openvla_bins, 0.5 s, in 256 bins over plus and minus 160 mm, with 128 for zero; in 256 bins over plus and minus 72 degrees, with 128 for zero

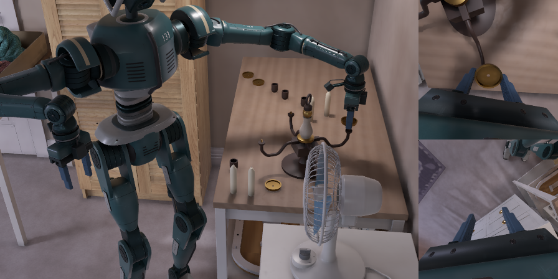R -355 104 1442, 10 86 49, 58 -45 68, 60. L 487 -64 1842, 3 84 54, 30 -52 80, 54. Base. Camera 1940, -3 -84 -54

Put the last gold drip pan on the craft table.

128 128 128 128 128 128 140 131 95 186 128 128 128 119 128 128 128
